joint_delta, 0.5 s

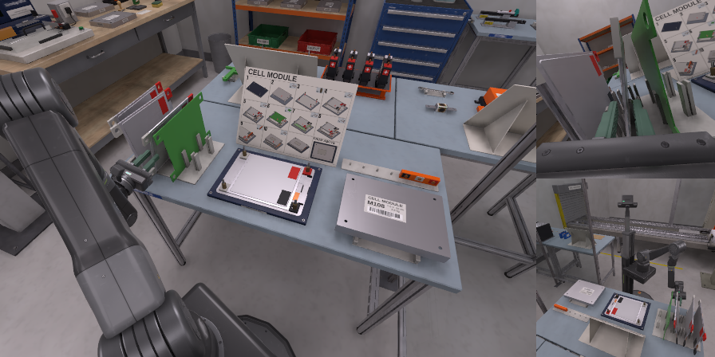R joints 14 63 104 -123 83 5, 583 -281 100, 35 -94 0, -90 -34 -28, 22. Torso joints 485. Base. Head -50 48. Camera -117 -61 667, 43 -51 -74, -77 -64 0

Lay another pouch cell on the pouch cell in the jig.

R569513435437452468500 B500500500 E500500
